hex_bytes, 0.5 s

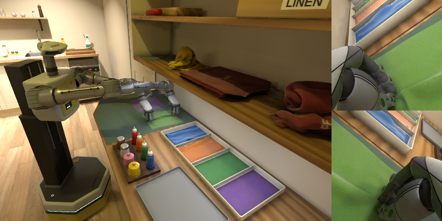R -109 683 1165, 0 100 -1, 51 -1 -86, 0, tips 18 45 132, 25 61 135, 7 61 134, -11 45 61. L 71 684 1257, 0 100 0, -53 0 85, 0, tips 18 -47 131, 25 -59 134, 7 -57 133, -11 -45 62. Base. Camera 699, 1 46 89, 100 -2 0

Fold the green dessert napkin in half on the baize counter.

800800800800800800F2D7F87C181280C81D80680081D8138007EE8467FE8067FE800800800F7B8038308138067EA80C8007E080F800803835800800800
